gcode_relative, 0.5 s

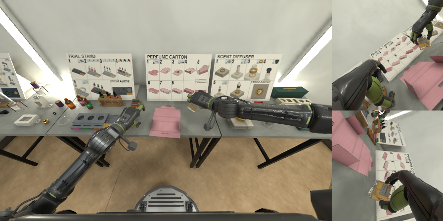R 556 -171 101, 63 -14 -77, 50 82 26, 47, tips 16 16 125, 23 78 126, 6 78 125, -10 43 56, -22 42 51. L 468 123 93, 60 -27 -75, -69 31 -66, 38, tips 15 -11 114, 15 -83 115, 6 -43 75, -10 -40 66, -21 -39 60. Base. Camera 101 -1 539, 68 0 -74, 0 -100 0

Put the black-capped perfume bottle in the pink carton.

T1 G91 G1 X-19.1 Y40.1 Z2.1 A11.5 B11.2 C-10.2 S32.0
T2 G91 G1 X0.0 Y0.0 Z0.0 A0.0 B0.0 C0.0 S38.4
